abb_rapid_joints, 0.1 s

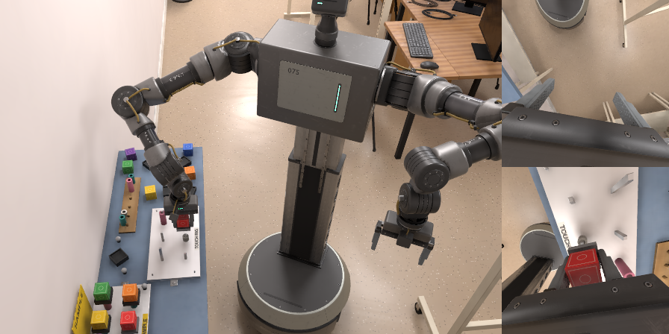R joints 69 48 -109 106 -60 -23 -64, 403 -333 87, 0 0 -100, 47 -89 0, 47. L joints 121 48 -125 117 -71 13 155, 465 352 371, 0 0 -100, 0 100 0, 110. Torso joints 931. Base. Camera 1271 253 1359, -67 -26 -70, -38 93 2
T_ROB_R: MoveAbsJ [68.8,48.0,-108.7,105.9,-59.7,-22.8,-63.6], vmax, fine, tool0;
T_ROB_R: g_MoveTo 47.0;
T_ROB_L: MoveAbsJ [121.2,47.6,-125.3,117.1,-70.8,13.2,155.2], vmax, fine, tool0;
T_ROB_L: g_MoveTo 110.0;
Set_torso [930.8];
Set_base [0.0,0.0,0.0];

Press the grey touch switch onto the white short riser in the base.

T_ROB_R: MoveAbsJ [67.7,45.7,-108.5,102.7,-58.7,-22.7,-64.4], vmax, fine, tool0;
T_ROB_R: g_MoveTo 37.0;
T_ROB_L: MoveAbsJ [121.2,47.6,-125.2,117.2,-70.8,13.2,155.4], vmax, fine, tool0;
